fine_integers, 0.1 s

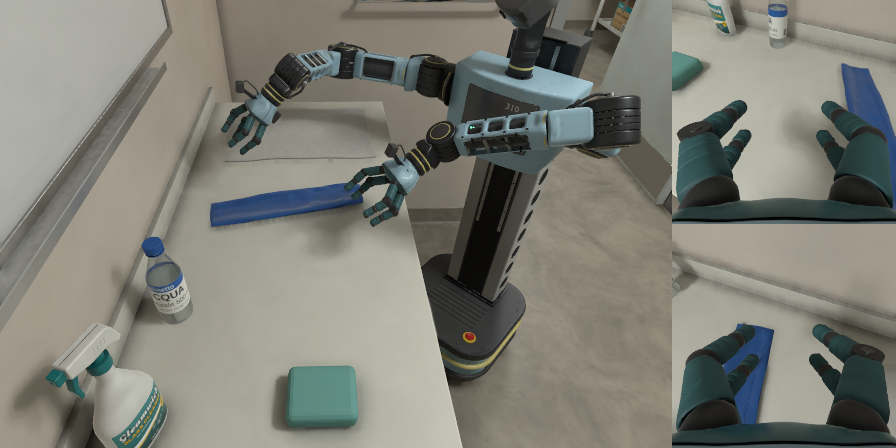R 634 -450 1065, 68 -30 -67, -40 -92 0, 59, tips 19 -38 131, 19 38 131, -19 38 131, -19 -38 131. L 584 -62 1041, 78 -36 -51, -39 -92 4, 77, tips 19 47 131, 19 -47 131, -19 -47 131, -19 47 131. Camera 1187 422 1657, -55 -51 -66, -69 73 1
63404,-44964,106472,26703,-5525,11867,5897,1856,-3755,13091,1857,3762,13112,-1857,3763,13087,-1857,-3756,13075,58434,-6182,104059,24987,-4852,14114,7729,1857,4697,13132,1857,-4652,13115,-1857,-4666,13095,-1857,4668,13102

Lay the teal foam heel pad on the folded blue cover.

59696,-46004,108309,27247,-5611,10825,5923,1856,-3760,13091,1857,3799,13113,-1857,3798,13089,-1857,-3793,13076,63043,-394,105078,24866,-3715,15847,7769,1857,4719,13130,1857,-4690,13112,-1857,-4703,13091,-1857,4705,13099
